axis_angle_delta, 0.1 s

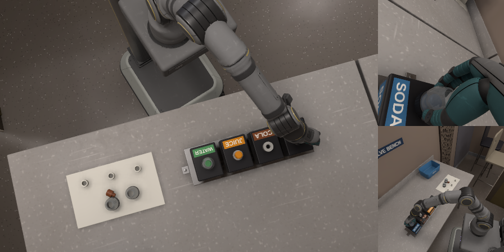R 573 137 91, -1 0 -100, 76 66 -1, 30, tips 12 18 104, 17 59 105, 3 61 105. Base. Camera 484 -203 1094, -11 8 -99, 54 84 0

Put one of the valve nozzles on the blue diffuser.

position: 0.0 -0.2 -0.2; rotation: -0.01 0.00 -1.00 26.9; gripper: 1.5; thumb: 0.1 1.6 -0.4; index: -0.1 -1.1 -0.3; middle: 0.0 -0.7 -0.2
base: 0.0 0.0 0.0
